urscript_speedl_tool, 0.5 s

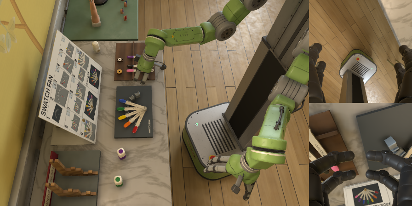R -55 1036 752, -30 95 -6, -17 -11 -98, 16, tips 18 -16 131, 18 16 130, -18 16 131, -18 -16 131. L 256 884 235, -16 99 -3, -83 -12 55, 126, tips 18 74 147, 18 -74 147, -18 -74 147, -18 74 147. Base. Camera 1898, 1 86 51, 100 -2 0

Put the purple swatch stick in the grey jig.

speedl(in_tool([-0.011, -0.232, -0.008, 0.07, -0.05, -0.31]), a=5) # right
rq_move(222) # right
set_thumb([0.000, 0.000, 0.000]) # right
set_index([0.000, 0.000, 0.000]) # right
set_middle([0.000, 0.000, 0.000]) # right
set_ring([0.000, 0.000, 0.000]) # right
speedl(in_tool([0.001, 0.001, 0.000, 0.00, 0.00, 0.00]), a=5) # left
rq_move(0) # left
set_thumb([0.000, 0.000, 0.000]) # left
set_index([0.000, 0.000, 0.000]) # left
set_middle([0.000, 0.000, 0.000]) # left
set_ring([0.000, 0.000, 0.000]) # left
set_base([0.000, 0.000, 0.000])
